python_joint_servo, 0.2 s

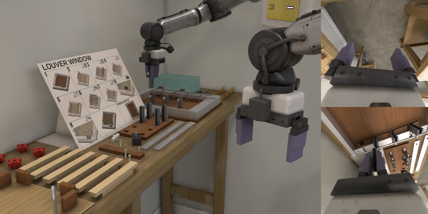R joints 27 73 -47 105 70 -77 -19, 410 -466 159, 0 0 -100, -72 69 0, 14. L joints 36 92 -70 136 65 -66 85, 267 403 198, 0 0 -100, -58 82 0, 94. Torso joints 584. Base. Camera 527 1003 453, -10 -95 -28, -99 10 0
right.servo_j([0.478, 1.281, -0.820, 1.838, 1.225, -1.337, -0.324])
right.gripper.move(0.014)
left.servo_j([0.626, 1.605, -1.217, 2.382, 1.138, -1.154, 1.490])
left.gripper.move(0.094)
torso.move(0.584)
base.move(0.000, 0.000, 0.000)

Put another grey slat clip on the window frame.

right.servo_j([0.537, 1.219, -0.822, 1.696, 1.231, -1.364, -0.541])
right.gripper.move(0.009)
